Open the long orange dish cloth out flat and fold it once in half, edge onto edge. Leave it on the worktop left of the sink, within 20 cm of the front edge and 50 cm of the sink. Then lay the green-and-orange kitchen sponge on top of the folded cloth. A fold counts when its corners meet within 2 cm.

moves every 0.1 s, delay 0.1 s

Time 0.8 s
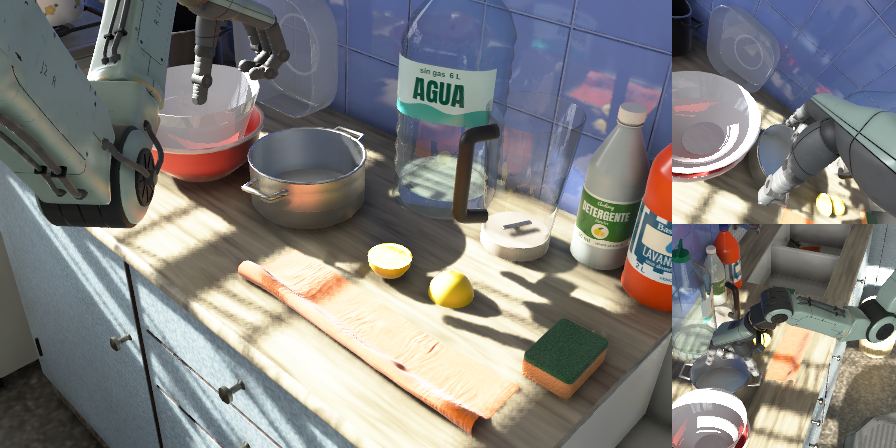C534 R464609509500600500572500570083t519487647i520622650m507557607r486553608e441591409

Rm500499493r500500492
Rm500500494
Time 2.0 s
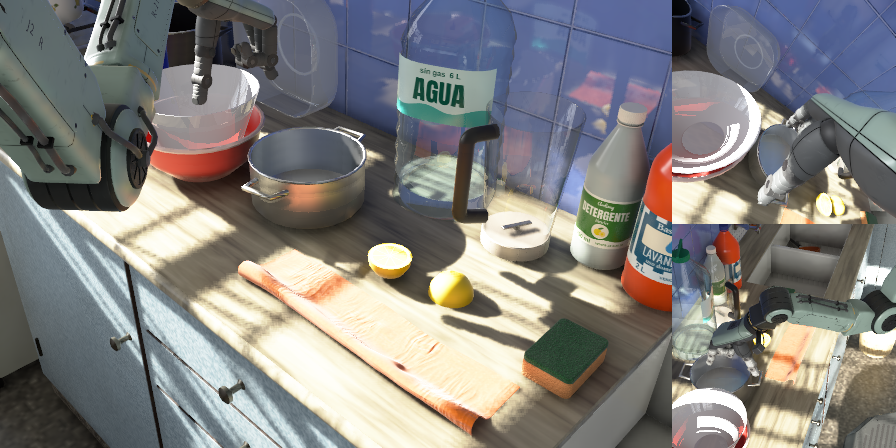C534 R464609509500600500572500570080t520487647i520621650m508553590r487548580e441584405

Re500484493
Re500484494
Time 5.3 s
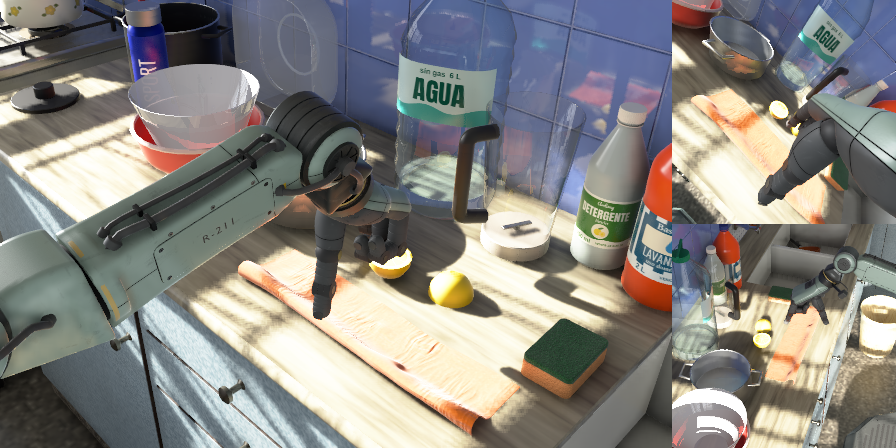C534 R506637424497600497552504585080t520487647i520621650m508553590r487548580e430583342

R502526497
R501514499
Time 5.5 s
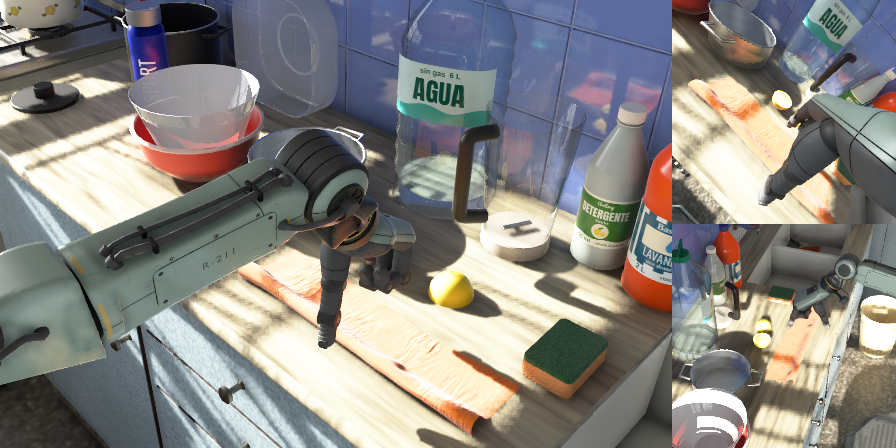C534 R507644422497600497552504585080t520487647i520621650m508553590r487548580e429583342

hold
hold
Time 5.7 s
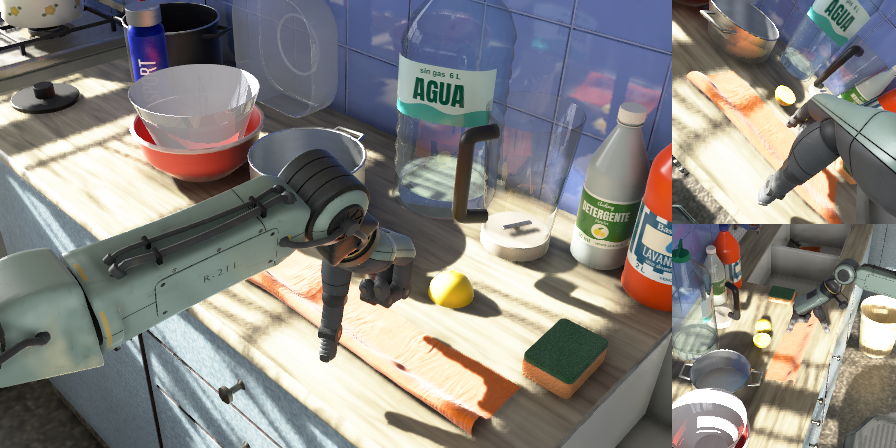C534 R507648422498600497552504585080t520487647i520621650m508553590r487548580e429583342

hold
R500509498
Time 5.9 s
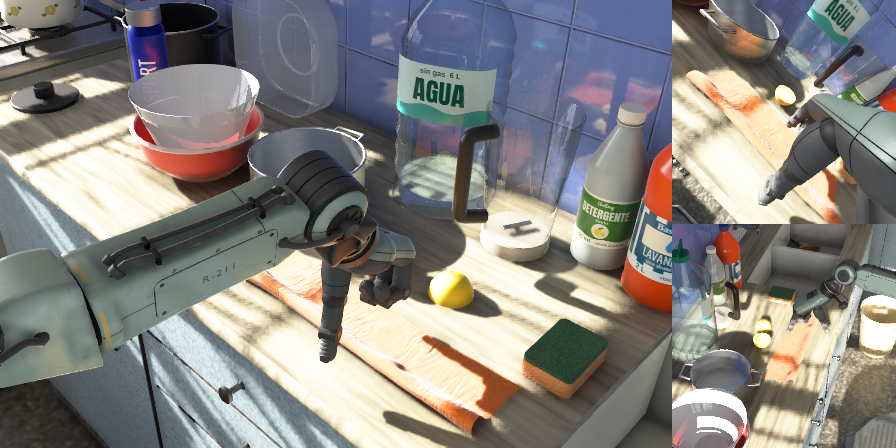C534 R507648421498600497552504585080t520487647i520621650m508553590r487548580e429583342

R501517497
R501517498
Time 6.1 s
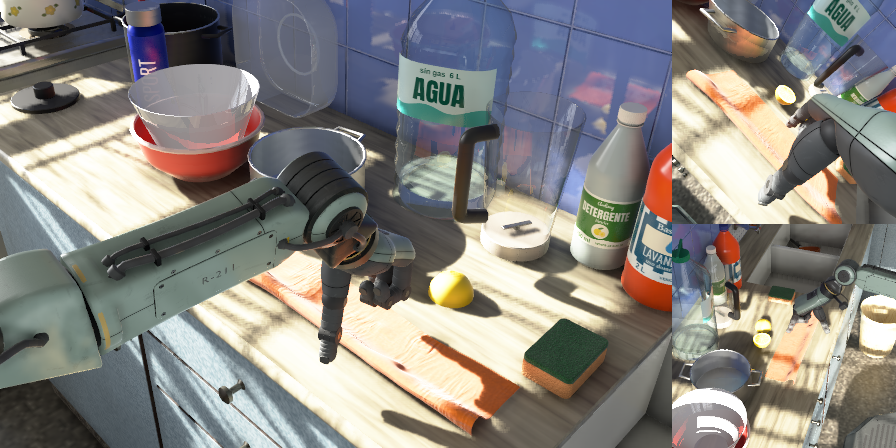C534 R507649421498600497552504585080t520487647i520621650m508553590r487548580e429583342

R500514499
R500512499
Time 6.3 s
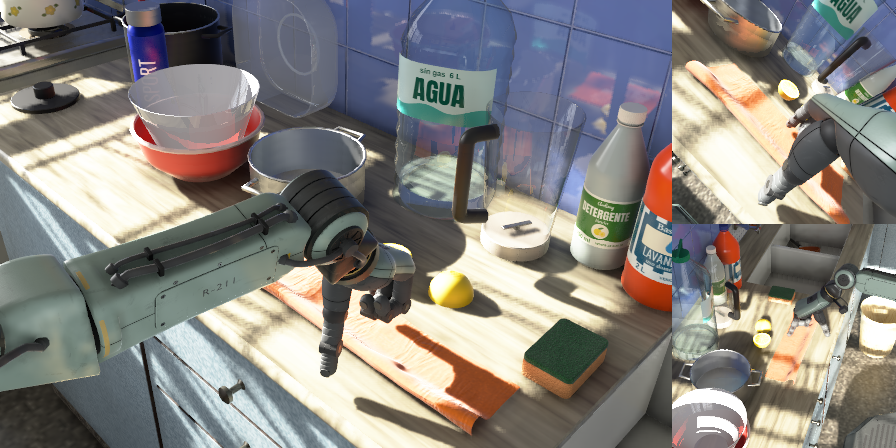C534 R507653421498600497552504585080t520487647i520621650m508553590r487548580e429583343

R500510499
R499507499
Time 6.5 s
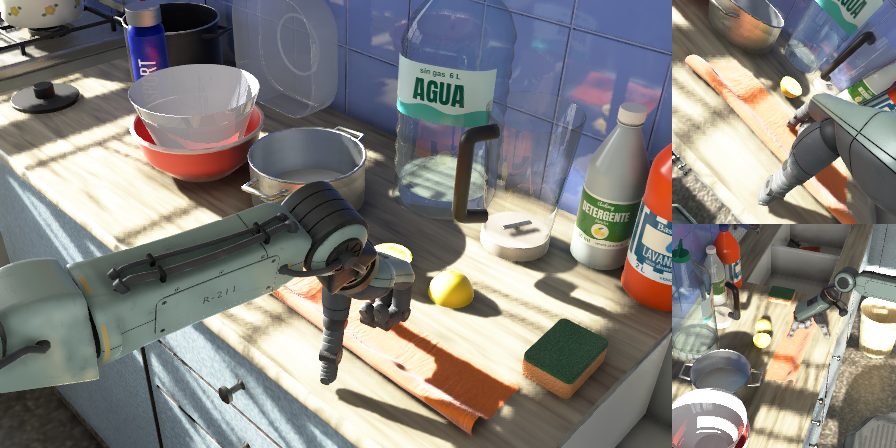C534 R507656421498600497552504585081t520487647i520621650m508553590r487548580e429583343

Ri500505498
hold
